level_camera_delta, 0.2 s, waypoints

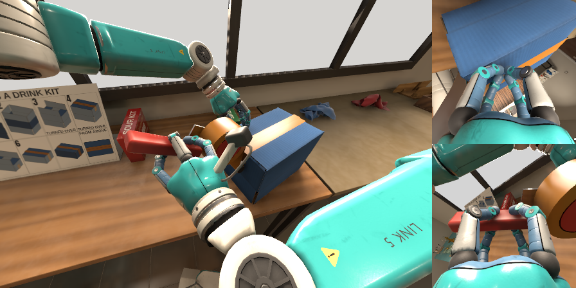R -70 186 185, -52 7 85, 16 99 2, 25, tips 0 -19 122, 20 0 122, 0 20 123, -21 0 123. L 83 264 355, 63 76 -16, 35 -9 93, 6, tips 0 10 123, 9 0 123, 0 -10 123, -9 0 123. Base. Head 6 44. Camera 469, 0 69 72, 100 0 0

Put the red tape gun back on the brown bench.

R496496499502500497485t500530479i462501471m500460465r539501470 L498507499500500501499t500500500i523500506m500500499r500500499 B500500500
